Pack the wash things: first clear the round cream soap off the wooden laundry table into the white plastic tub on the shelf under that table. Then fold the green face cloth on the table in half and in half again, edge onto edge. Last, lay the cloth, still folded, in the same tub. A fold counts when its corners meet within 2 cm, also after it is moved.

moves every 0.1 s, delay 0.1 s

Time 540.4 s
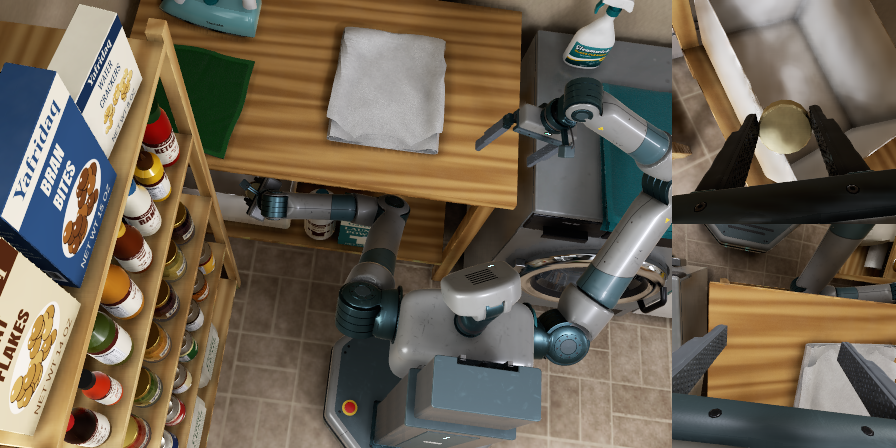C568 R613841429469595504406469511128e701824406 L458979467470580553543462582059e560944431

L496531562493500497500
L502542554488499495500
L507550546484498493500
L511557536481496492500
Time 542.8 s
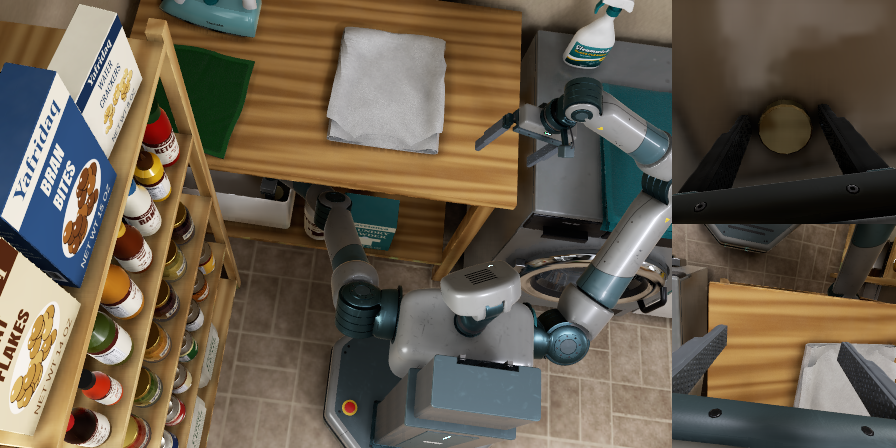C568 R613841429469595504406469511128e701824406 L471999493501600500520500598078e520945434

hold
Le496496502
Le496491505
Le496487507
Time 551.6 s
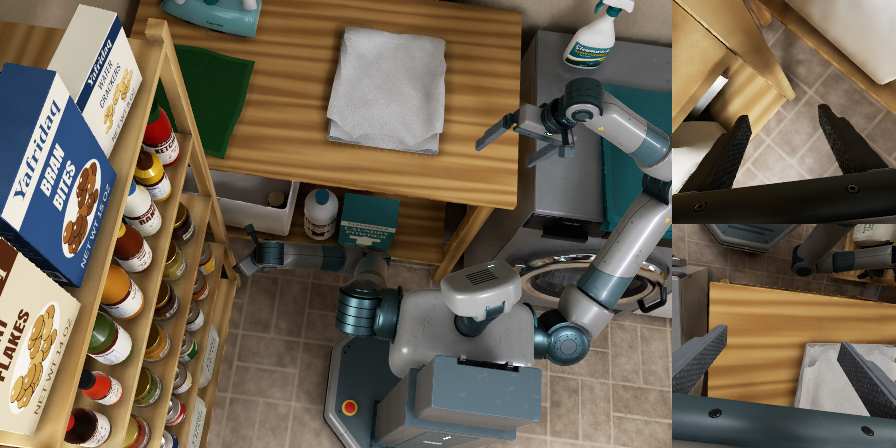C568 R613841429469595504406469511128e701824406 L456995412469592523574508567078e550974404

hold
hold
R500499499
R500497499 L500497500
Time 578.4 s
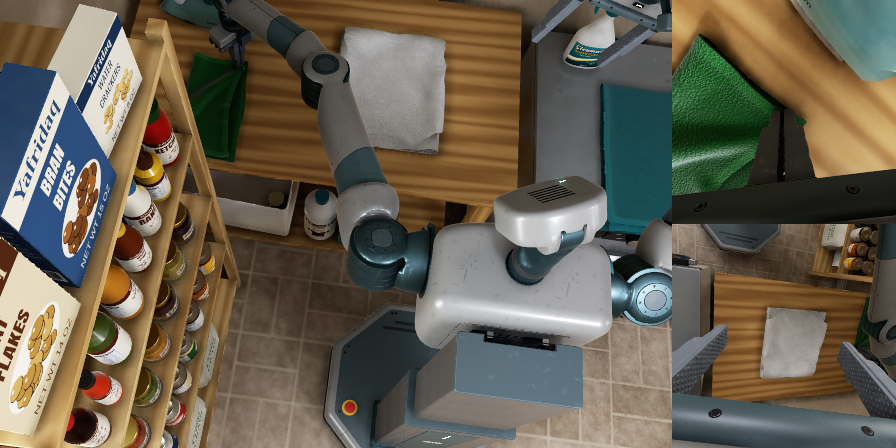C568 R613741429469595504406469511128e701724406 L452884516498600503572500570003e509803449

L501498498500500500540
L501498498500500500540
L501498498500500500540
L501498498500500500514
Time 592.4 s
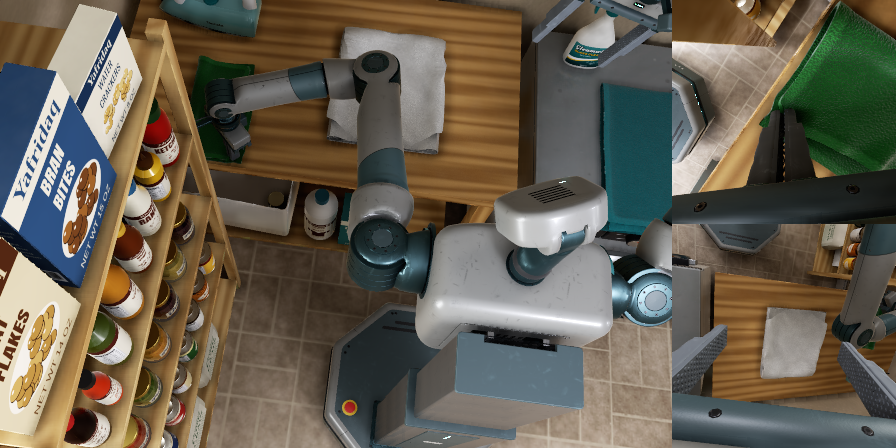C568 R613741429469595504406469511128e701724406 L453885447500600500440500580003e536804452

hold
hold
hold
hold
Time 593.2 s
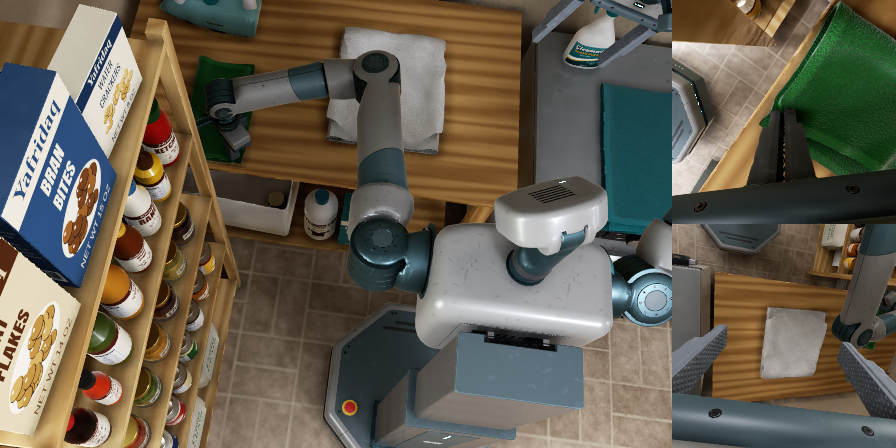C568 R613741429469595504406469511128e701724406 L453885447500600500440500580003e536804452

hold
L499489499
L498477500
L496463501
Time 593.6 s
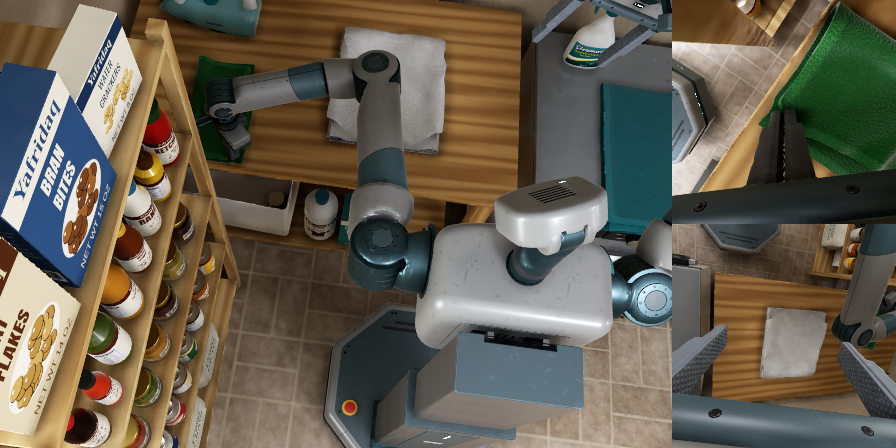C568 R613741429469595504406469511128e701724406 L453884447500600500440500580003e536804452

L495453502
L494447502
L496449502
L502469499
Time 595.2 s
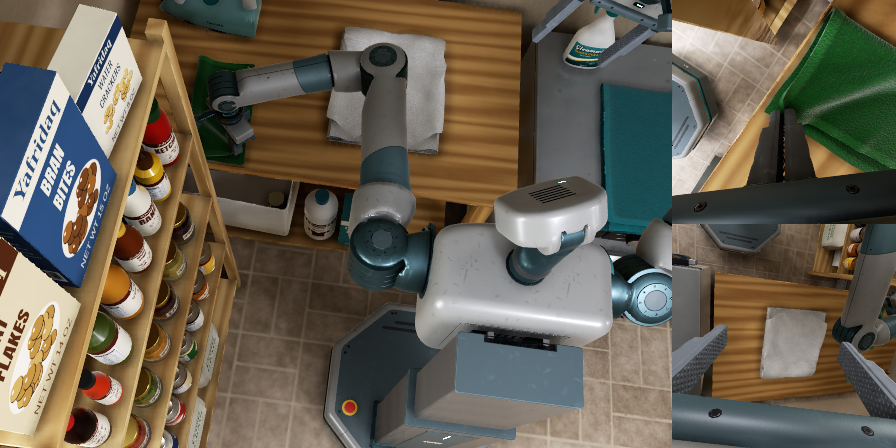C568 R613741429469595504406469511128e701724406 L456876446500600500440500580003e539799452

L504522495
L503520497
L502514498
L501507498
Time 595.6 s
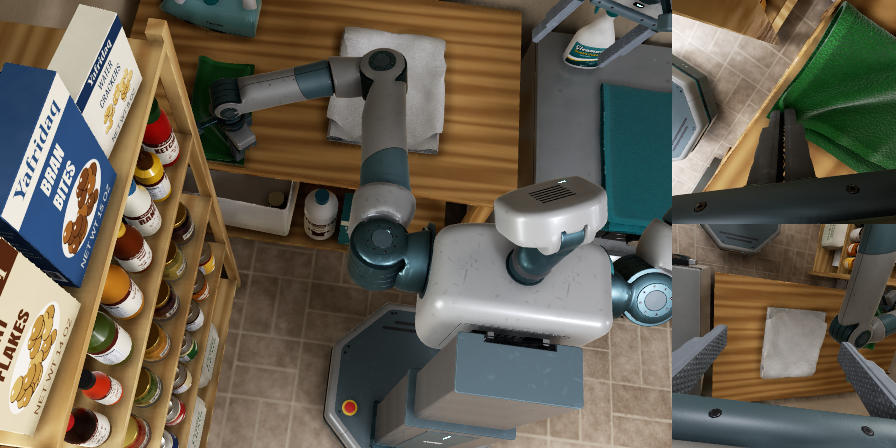C568 R613741429469595504406469511128e701724406 L457883445500600500440500580003e540802452

hold
hold
hold
L500499499500500500531
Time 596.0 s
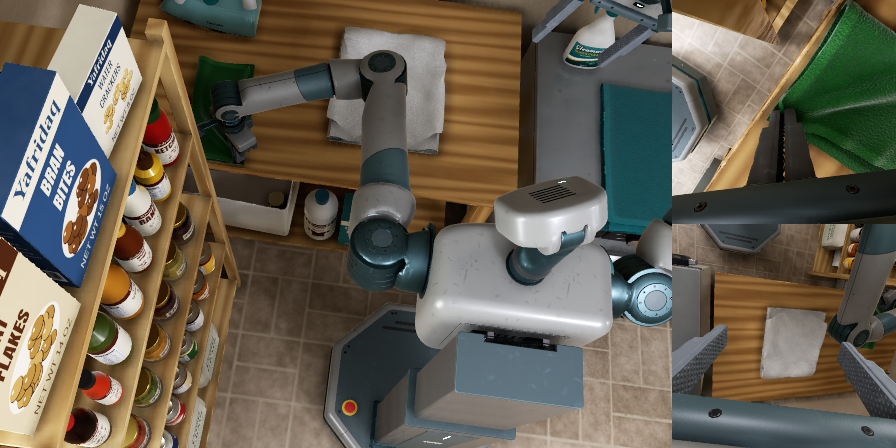C568 R613741429469595504406469511128e701724406 L457884444500600500440500580003e540804452

hold
hold
hold
L502499497500502501500
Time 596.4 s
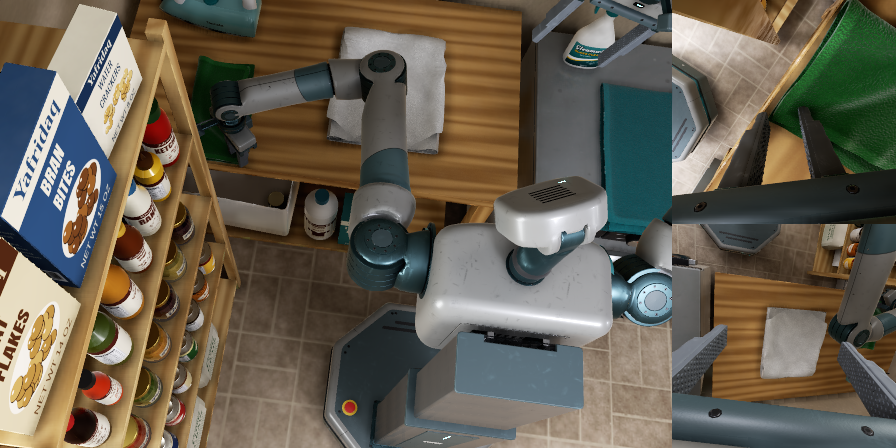C568 R613741429469595504406469511128e701724406 L457884444500600500440500580034e540804452

L506499494500507501500
L510499490500514500500
L514498487500520500500
L514491488500520500500
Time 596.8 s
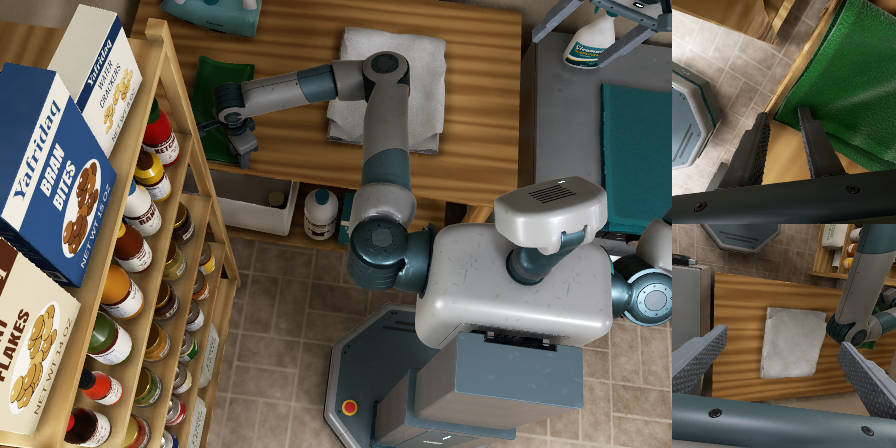C568 R613741429469595504406469511128e701724406 L458884443500600500447500585034e541804451

L511478495500517500500
L506470511499513500500
L500469532498511499500
L495476551498511499500
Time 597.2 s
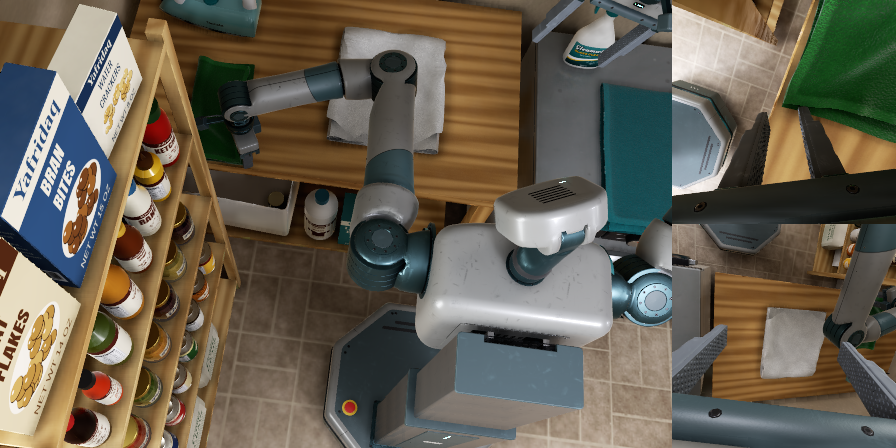C568 R613741429469595504406469511128e701724406 L461878443500600500464500593034e545803451

L491486564497512499500
L490493570497513499500
L490497573497514500500
L490498574497515500500
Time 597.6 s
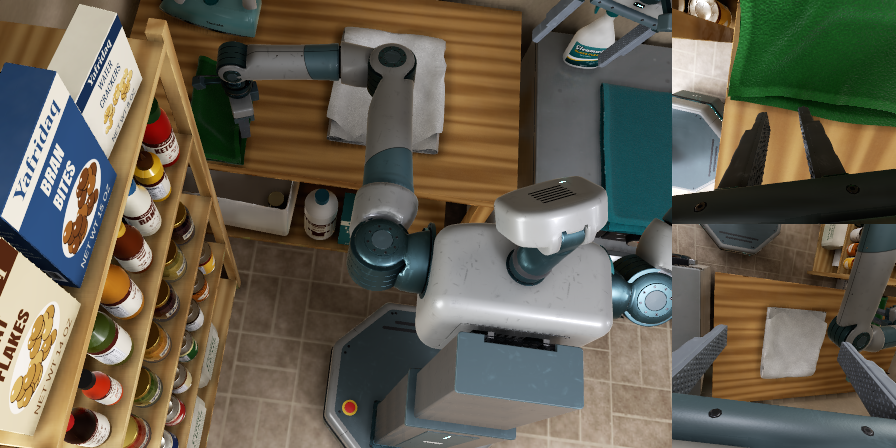C568 R613741429469595504406469511128e701724406 L460874462501600496477504597034e543799452

L490499574497515500500
L490499573497514500500
L490499570498513499500
L491503563499512499500
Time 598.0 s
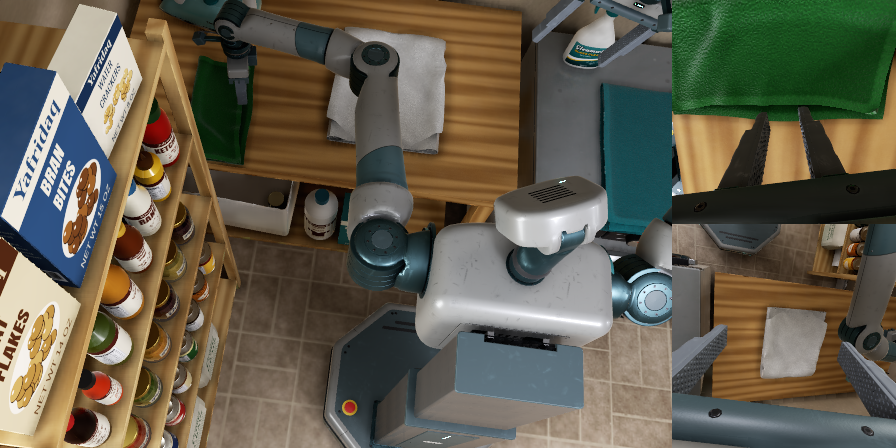C568 R613741429469595504406469511128e701724406 L457873486500600491492509599034e534798453

L493513550499510499500
L495523535500507500500
L498528519501504500500
L502525511
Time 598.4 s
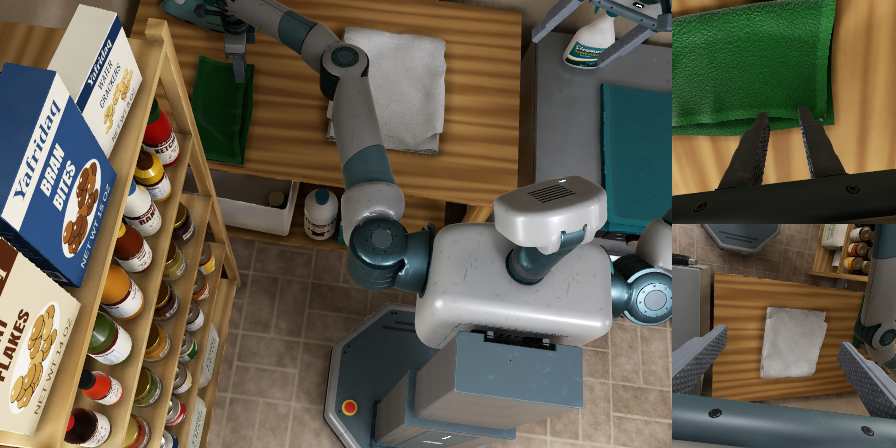C568 R613741429469595504406469511128e701724406 L455878502499599488503512599034e519799452

L508517510
L514508513
L518502516
L518497515
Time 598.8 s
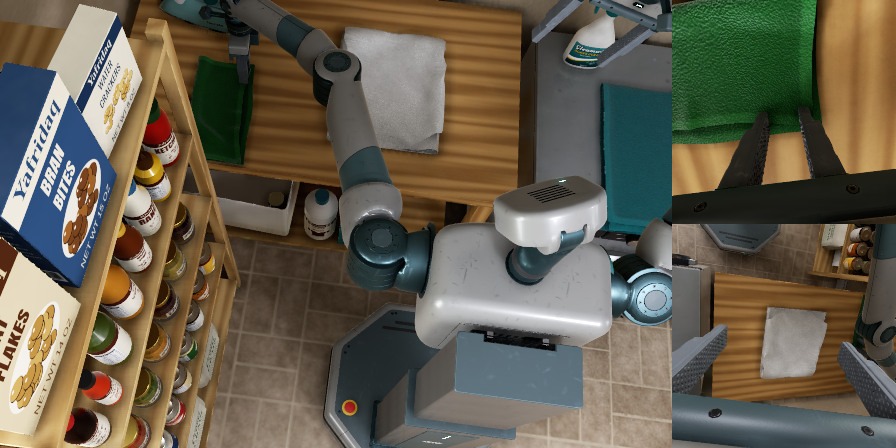C568 R613741429469595504406469511128e701724406 L458884506499599489504511599034e515803450

L513487511
L505476506501500501500
L491465502501500505500
L478460502502501510500
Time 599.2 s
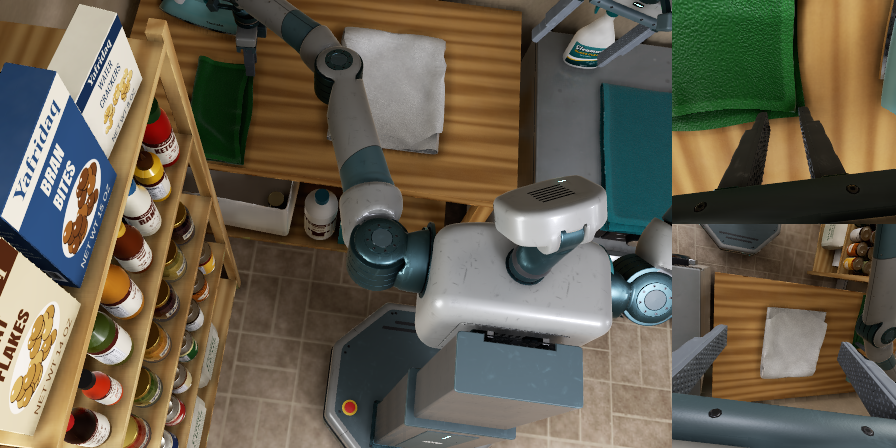C568 R613741430469595504406469511128e701724406 L461880510499599490504510599034e516801451

L464462502503501515500
L456467504503502518500
L454473504503502518500
L461480503503501516500
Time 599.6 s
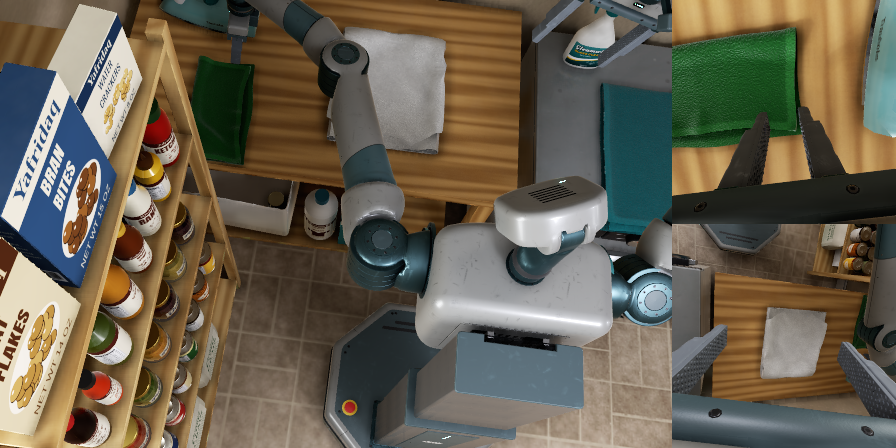C568 R613741429469595504406469511128e701724406 L451869512484598493504507600034e518797452

L475487501502501511500
hold
L496496499
hold
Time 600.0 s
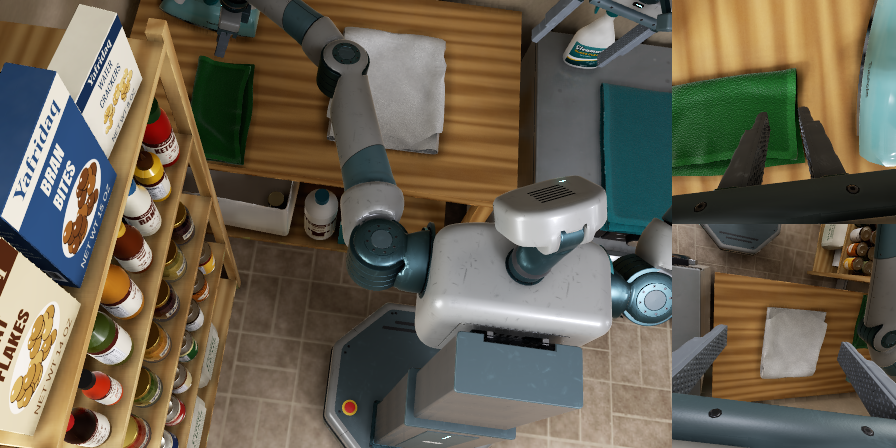C568 R613741429469595504406469511128e701724406 L442865513472596496504505600034e518797452

hold
L500510498500500499500
L501522498500500498500
L501535498500500497500
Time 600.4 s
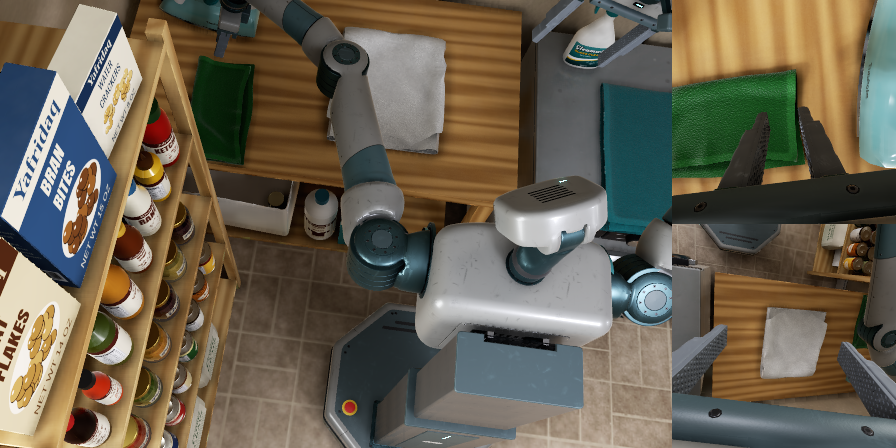C568 R613741429469595504406469511128e701724406 L442866513472596496504506600034e517797452

L501540499
L500539499501500498500
L501534499
L501528498
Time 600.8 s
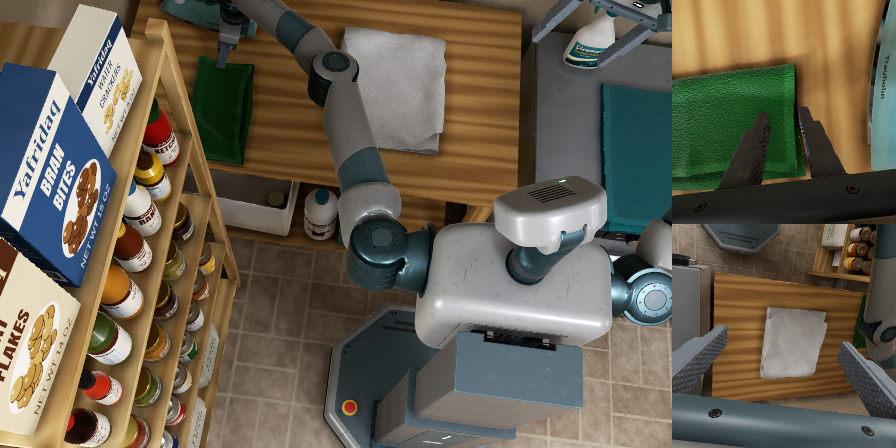C568 R613741429469595504406469511128e701724406 L442879513475597496504506600034e513803450

L501521498
L501513498500500500500
hold
hold
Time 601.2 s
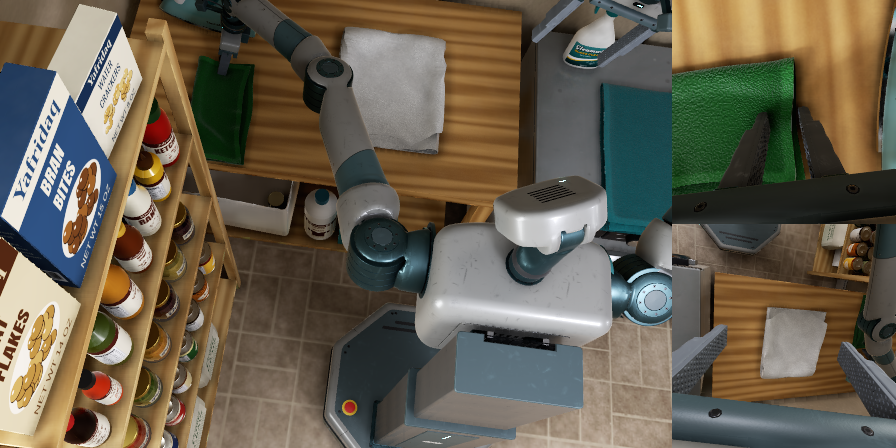C568 R613741429469595504406469511128e701724406 L442885513475597496504505600034e510807449

hold
hold
L501501498500500500466
hold
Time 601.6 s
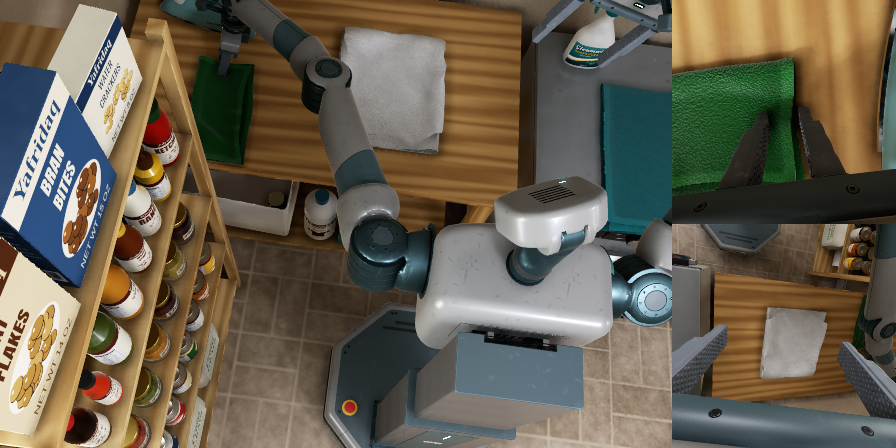C568 R613741429469595504406469511128e701724406 L442885513475597496504506600032e509807449

hold
hold
hold
hold
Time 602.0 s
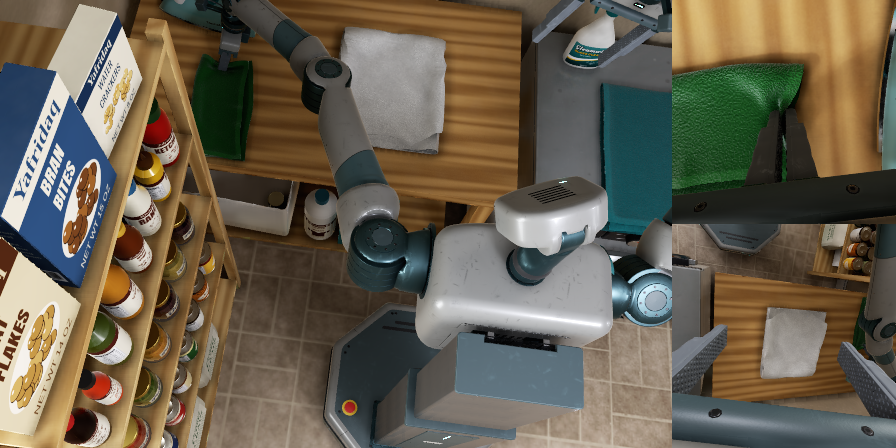C568 R613741429469595504406469511128e701724406 L442885513475597496504506600005e509807449

L501497506
L501491512
L501482511
L501473503
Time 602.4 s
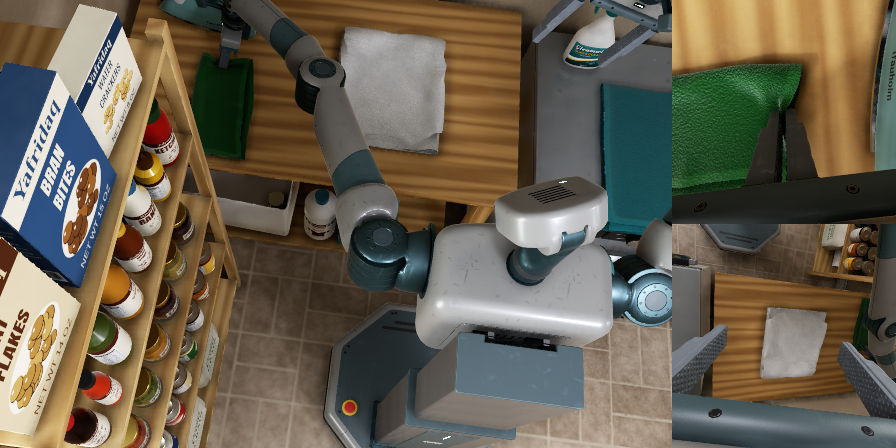C568 R613741429469595504406469511128e701724406 L442884516475597495504506600005e506806448

L502462491
L503454480502500500500
L503452470
L503456462
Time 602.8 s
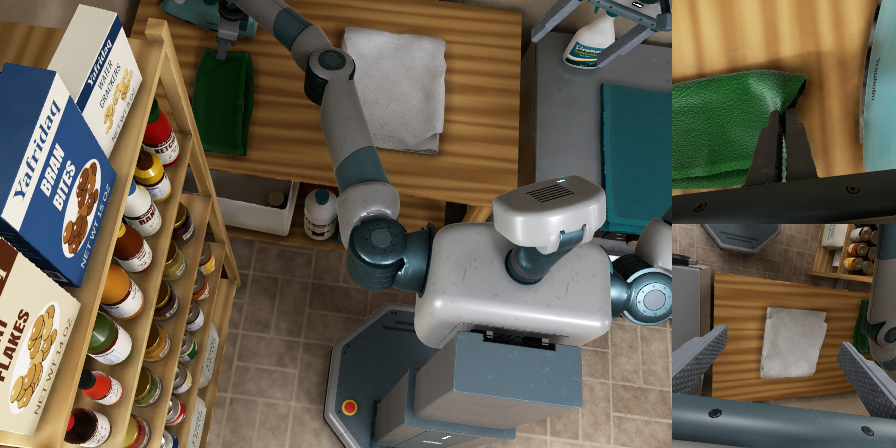C568 R613741429469595504406469511128e701724406 L442873514476597497505504600005e511801450

L502463455
L501469450500500500500
L500477446
L501483444500499500500e529499502
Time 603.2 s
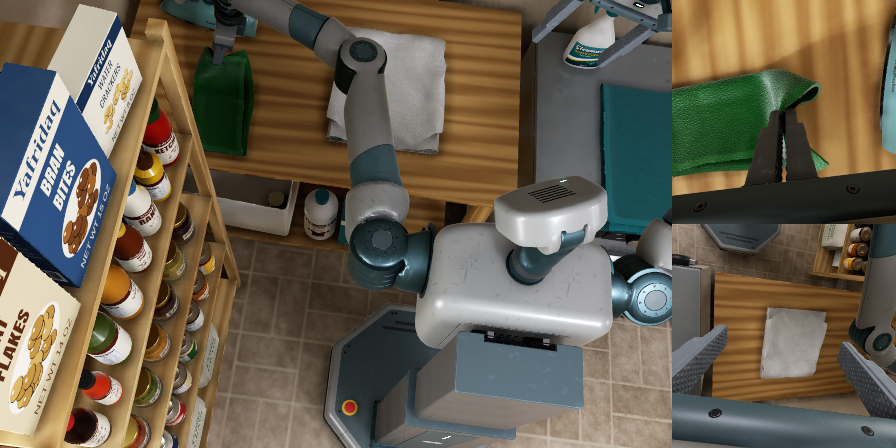C568 R613741429469595504406469511128e701724406 L441862500476597499505503600005e527795453

L501491442500499500500
L501498442
L500507443500500500500
L500514445501500500500
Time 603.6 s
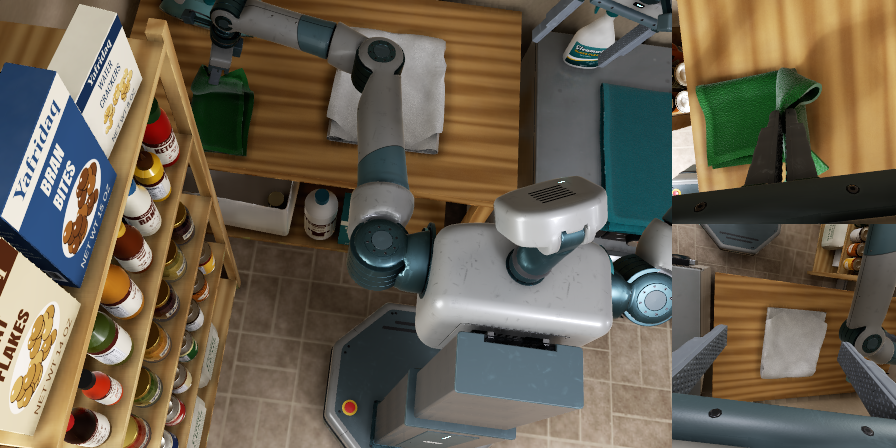C568 R613741429469595504406469511128e701724406 L441859483476597499504502600005e536795453

L501522448
L501528451
L501535457501500500500
L500537463
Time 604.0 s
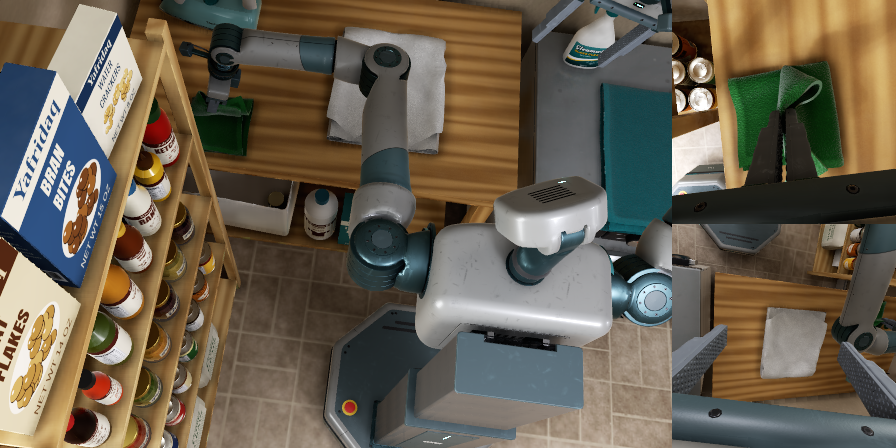C568 R613741429469595504406469511128e701724406 L440867467476597500504501600005e540799452

L500529475
hold
hold
hold
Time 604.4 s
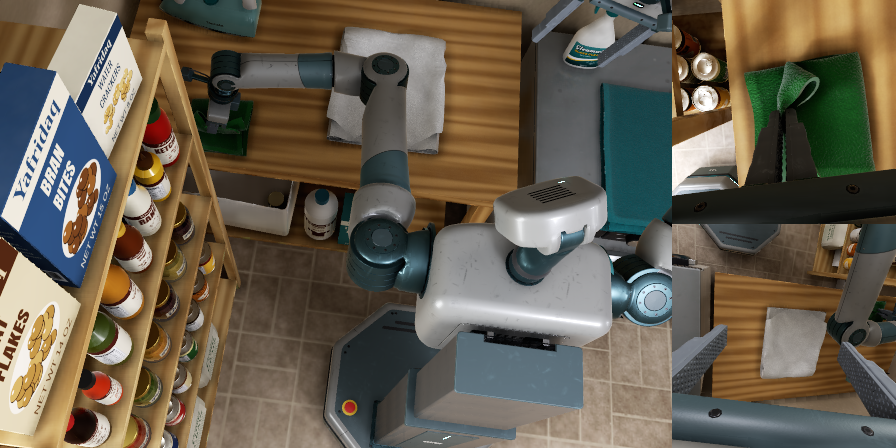C568 R613741429469595504406469511128e701724406 L440875459476597501504500600005e540805451

hold
hold
hold
L501502493508500500500
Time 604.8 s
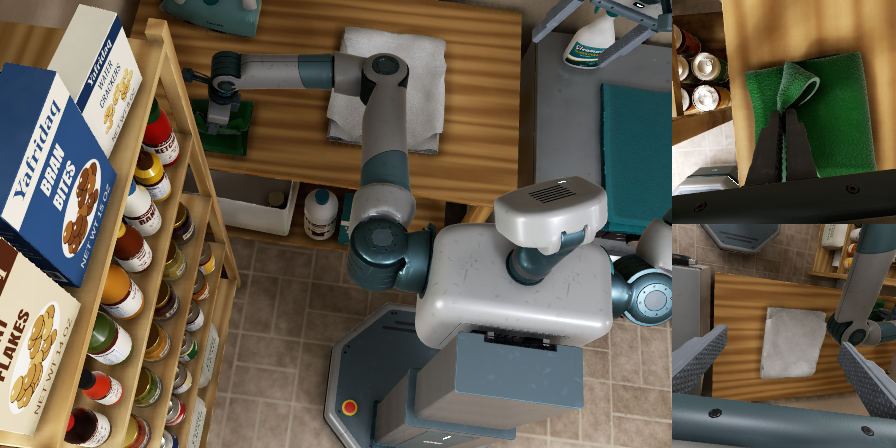C568 R613741429469595504406469511128e701724406 L440876459476597501504500600005e540806451

L502506488516500500500
L503512482519500500500
L503515480516500501500
L502512484510500501500
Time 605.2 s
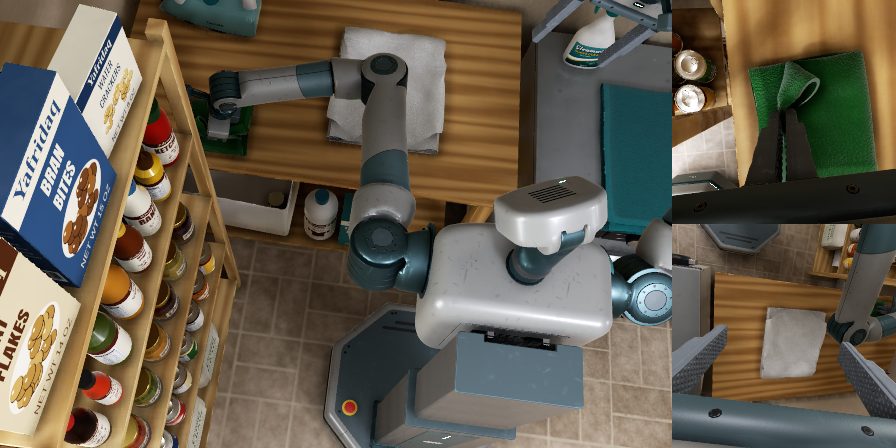C568 R613741429469595504406469511128e701724406 L440878456477596515504486599005e540806451

hold
hold
hold
hold
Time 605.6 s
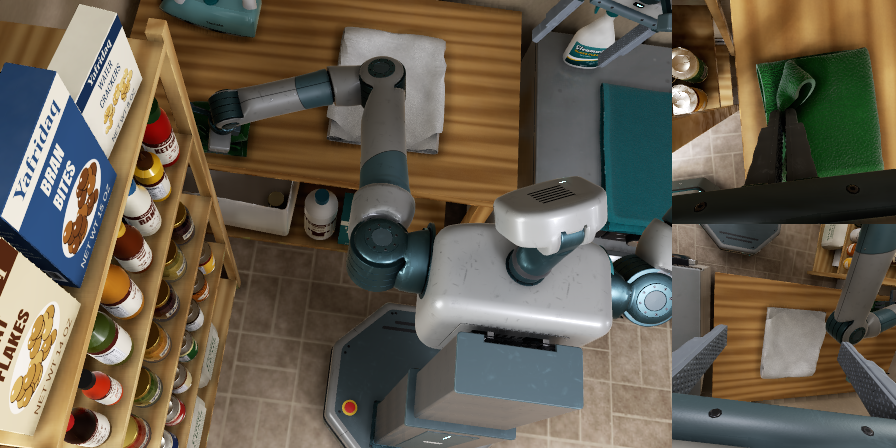C568 R613741429469595504406469511128e701724406 L440881453476595521504480598005e540808451

hold
L500499491495500500525
L500499484489500500500
L501498478486500500500
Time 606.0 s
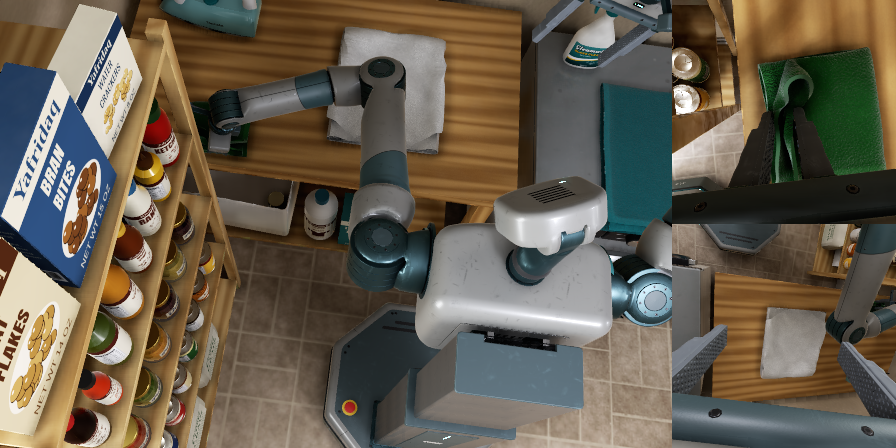C568 R613741429469595504406469511128e701724406 L440881452476595519504482598030e540808451

L501494478486500500500
L503484483
L505472491495500500500
L509461501
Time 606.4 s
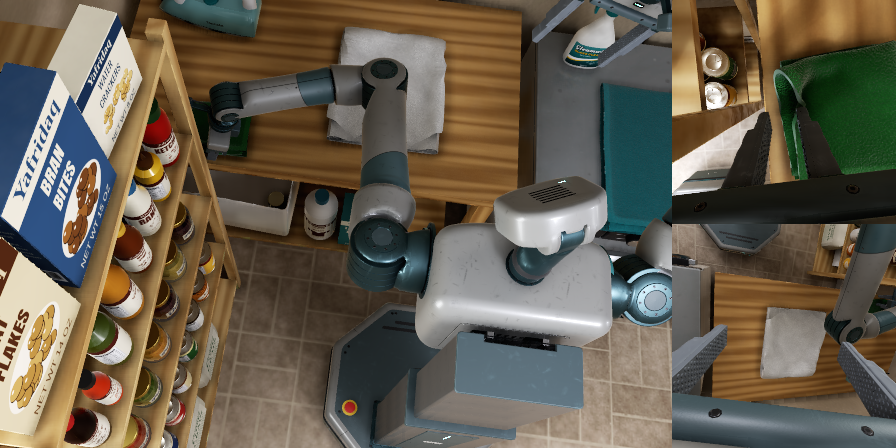C568 R613741429469595504406469511128e701724406 L440879446476597506505495600030e541809450

L513456511500499498500
L517463528503499496500
L518474541505499493500
L514486537
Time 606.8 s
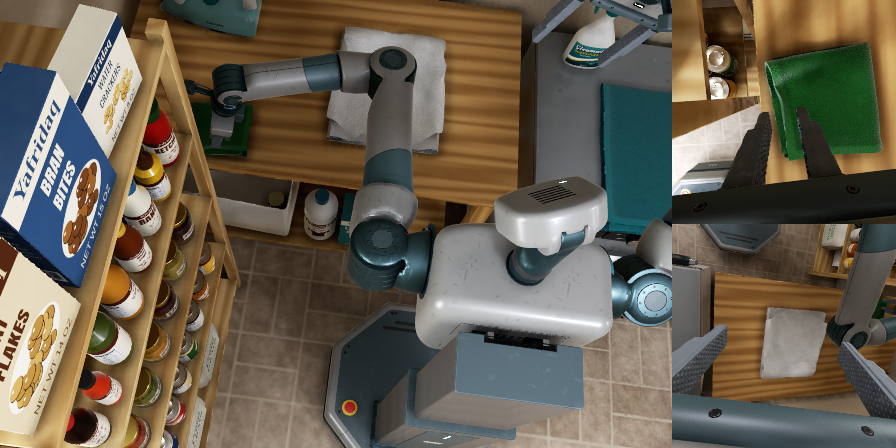C568 R613741429469595504406469511128e701724406 L445866451478597506504495600030e543801452

L508493523503500496500
hold
hold
hold
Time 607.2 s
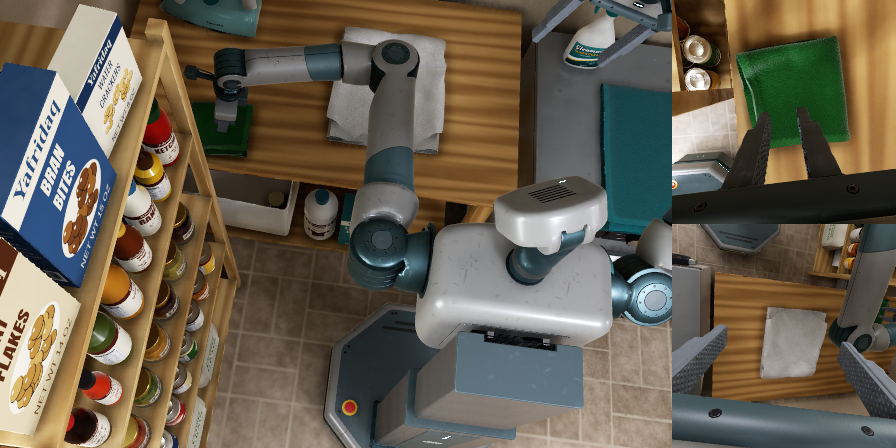C568 R613741430469595504406469511128e701724406 L448864458482598509503492600030e544796452

hold
L501510497500500497540
L502522495500501494540
L503536494500501492540
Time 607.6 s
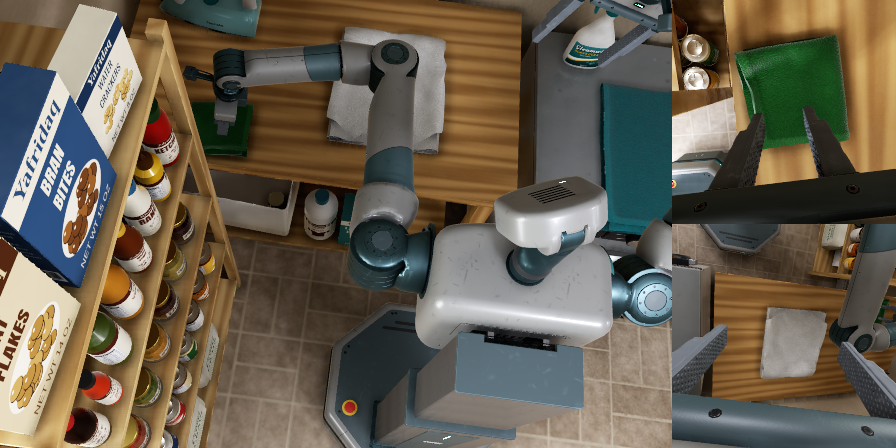C568 R613741429469595504406469511128e701724406 L448866458484598509503491600060e544796452

L503542493500501492525
L502541494500500494500
L502535496500500496500
L501528498
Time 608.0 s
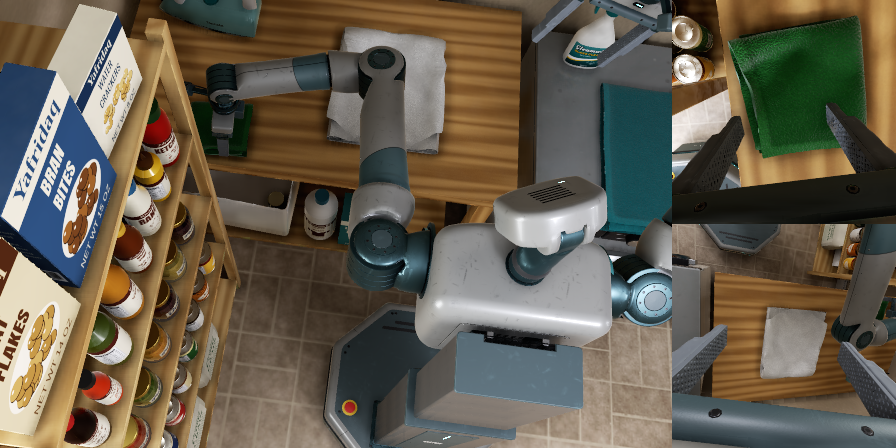C568 R613741429469595504406469511128e701724406 L448878457492599508503492600095e539801452

L501522498
L501513499
hold
hold
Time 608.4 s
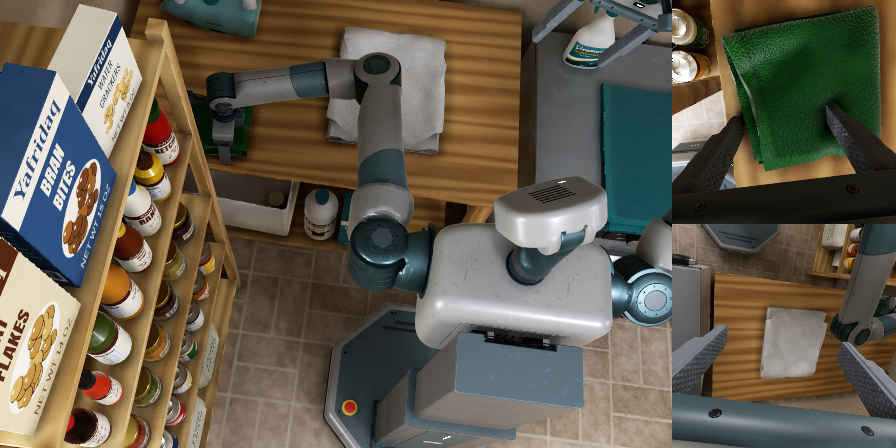C568 R613741429469595504406469511128e701724406 L448885456493599509503492600095e537806451

hold
hold
L501502499500500500460
L501502499499500500460
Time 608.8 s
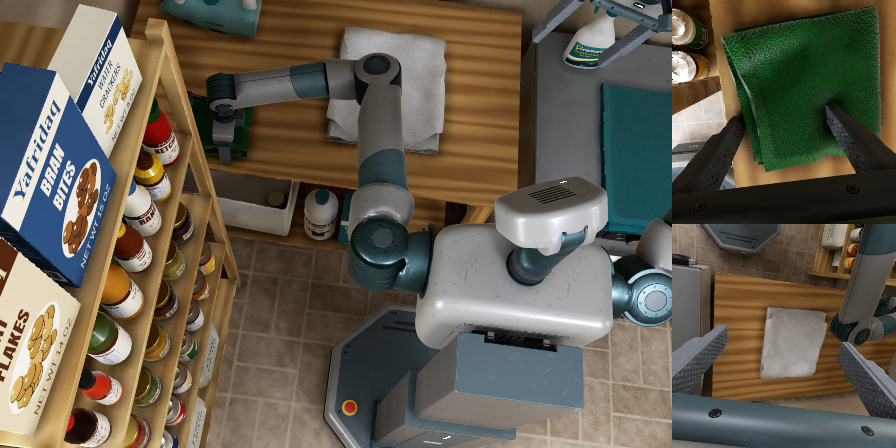C568 R613741429469595504406469511128e701724406 L448885456493599509503491600095e537806451

L501501498499500500460
L500501497499500500490
L500502497499500499490
L500502498499500499490
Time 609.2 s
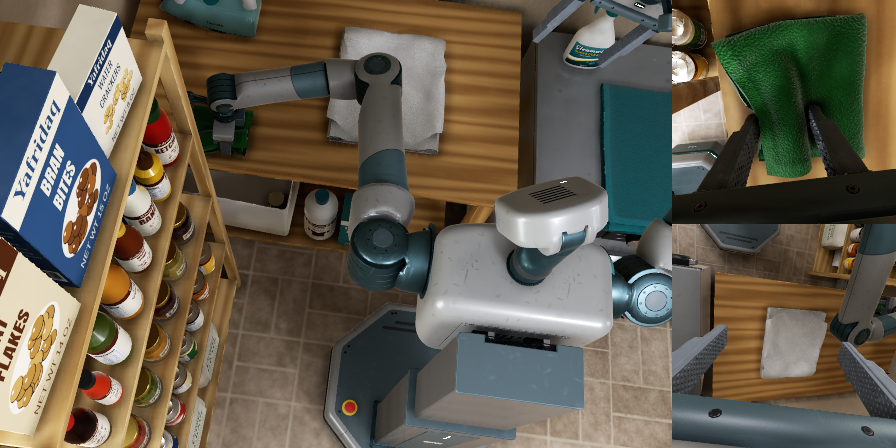C568 R614741429469595504406469511128e701724406 L449885457493599510503490599057e537806451

L500502498499500500490
L500503497498500500490
L500503497498500500490
L500503497498500500490
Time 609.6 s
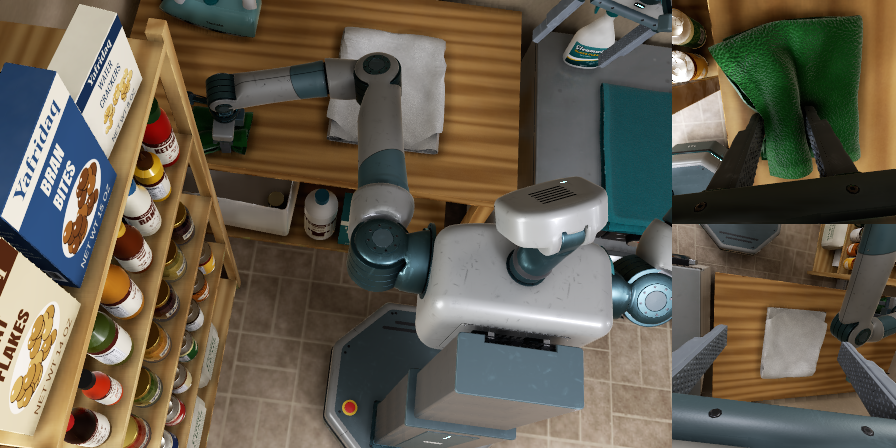C568 R614741429469595504406469511128e701724406 L448885457493599510503490599038e537806451

L501503497499500500490
L501503497499500500490
L501503497499500500490
L500503498499500500490
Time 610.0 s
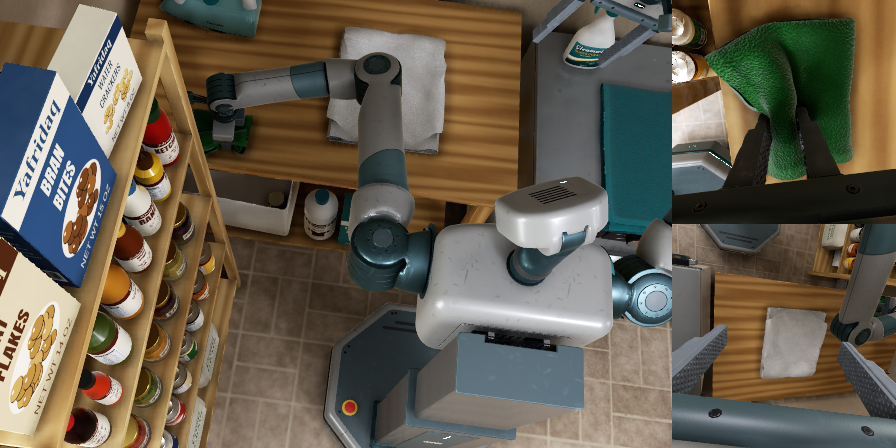C568 R614741429469595504406469511128e701724406 L449885457493599510503490599029e537806451

L500503498499500500490
L500504498499500500490
L500504497499500499490
L500504497498500499491
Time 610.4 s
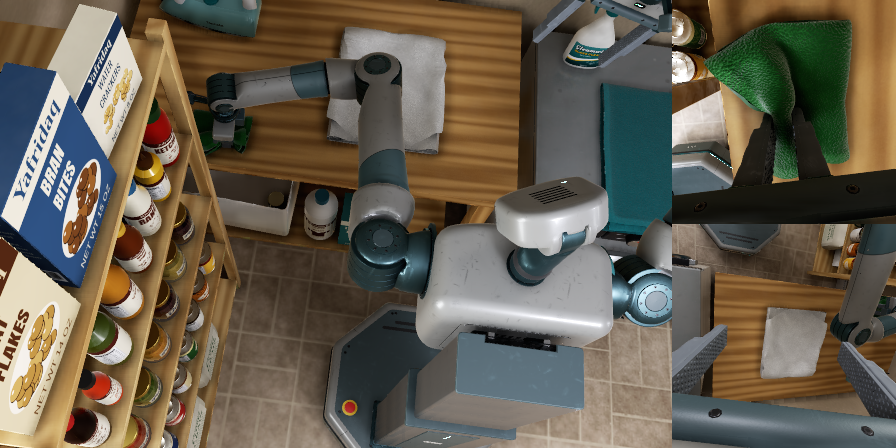C568 R614741429469595504406469511128e701724406 L449885457493599510503490599018e537805451

L500504497498501499491
L500504497498501500491
hold
L501504497499500500500
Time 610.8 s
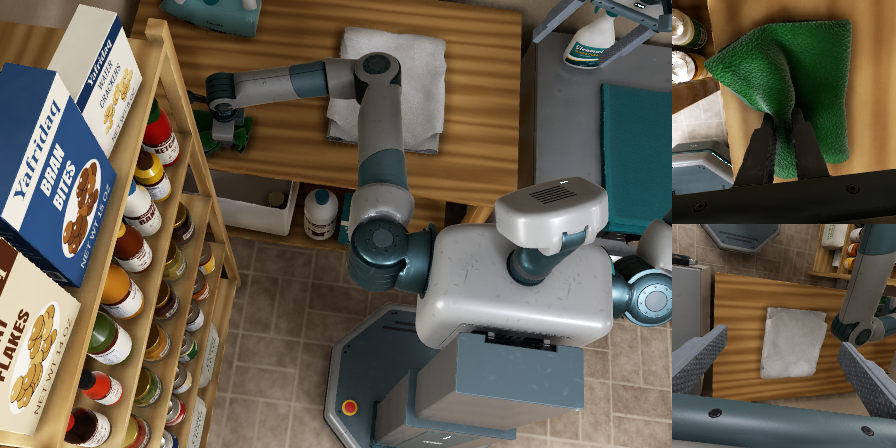C568 R614741429469595504406469511128e701724406 L448885457493599510503491600018e537805451

hold
hold
hold
hold
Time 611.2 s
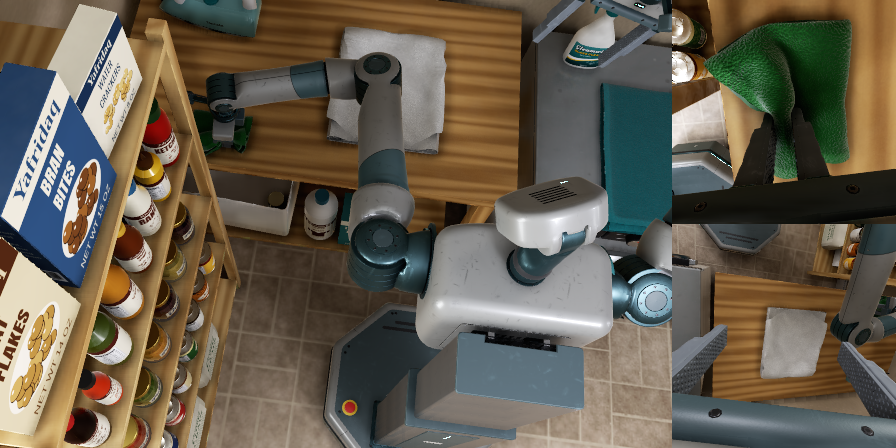C568 R614741429469595504406469511128e701724406 L449885457493599510503490599018e537805451

L500504497
L500500497498500500500
L501492496496500499500
L502479495494499498500
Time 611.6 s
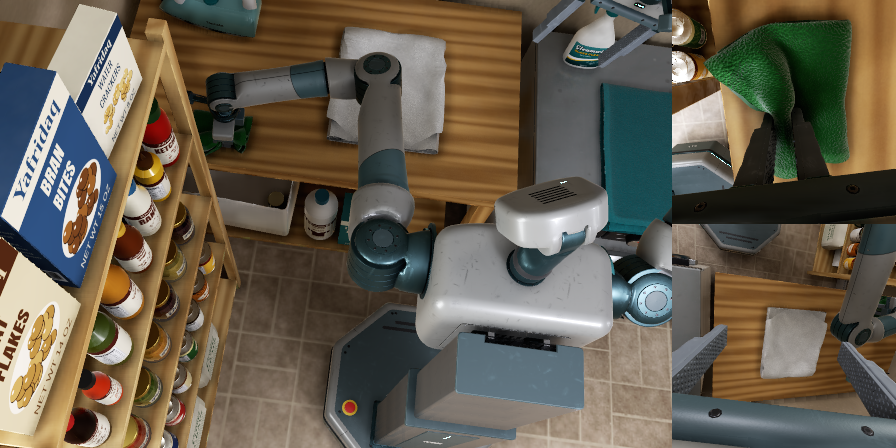C568 R614741429469595504406469511128e701724406 L449884457493599509503491600017e537805451

L504462495492498498500
L507446493490497497500
L511434490488495497500
L516428485486494496500
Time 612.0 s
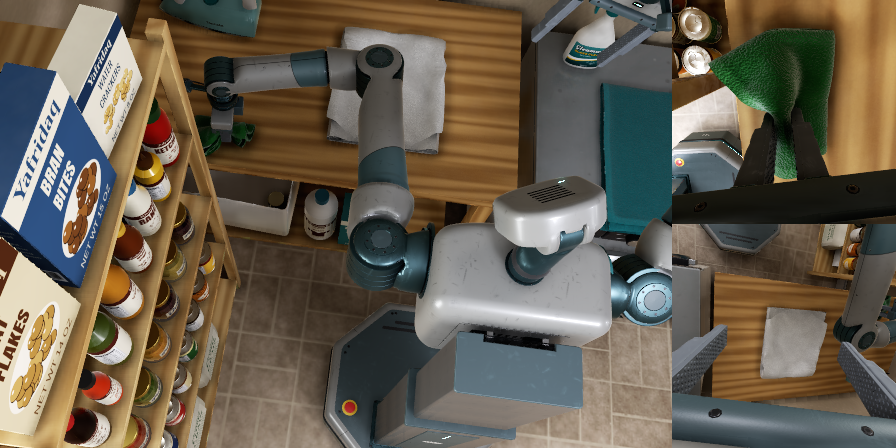C568 R613741429469595504406469511128e701724406 L450873455495600501501499600017e537800452

L521428481485492496500
L523437480487492496500
L517457485491494497500
L510477491
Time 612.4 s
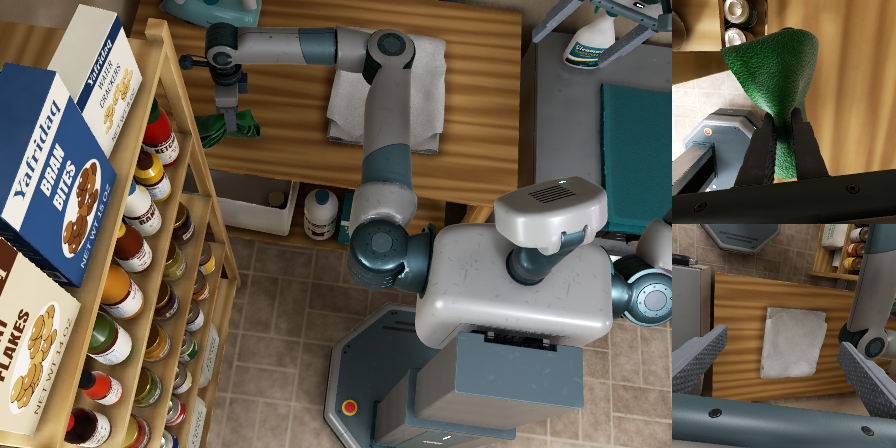C568 R613741429469595504406469511128e701724406 L456852450499599487493513599017e540788453

L504491495497498499500
hold
hold
hold
